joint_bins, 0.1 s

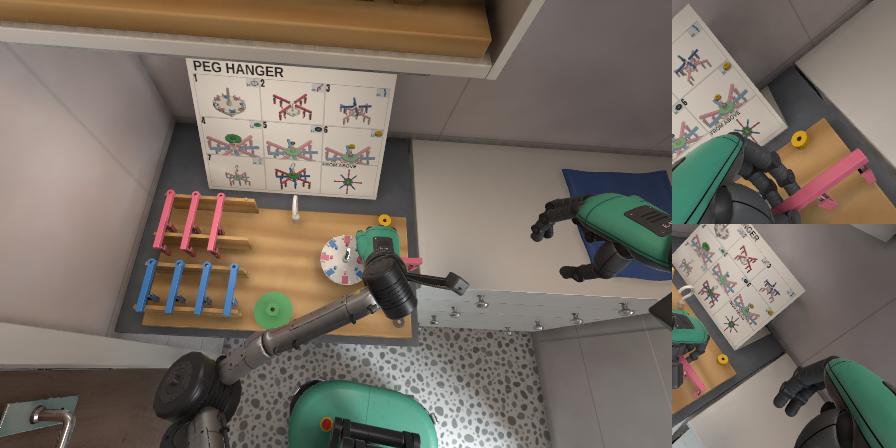R joints 158 35 -133 111 -60 47 -151, 453 -69 347, -1 -1 -100, 87 50 -2, 40, tips 15 19 124, 23 74 125, 7 74 125, -10 41 66, -22 39 60. L joints 39 37 -42 121 24 -96 57, 476 129 111, 0 -3 -100, -99 -13 0, 6, tips 14 -35 124, 25 -57 125, 3 -56 124, -10 -43 56, -22 -42 51. Torso joints 322. Base. Camera 257 215 747, 40 2 -92, 18 -98 6

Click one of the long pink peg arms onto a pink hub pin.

128 128 128 128 128 128 128 106 128 128 128 128 128 128 128 128 128 128 128 128 128 128 128 128 128 128 128 128 128 128 15 128 132 129 129 125 129 127 126 129 128 128 128 128 128 128 128 128 128 128
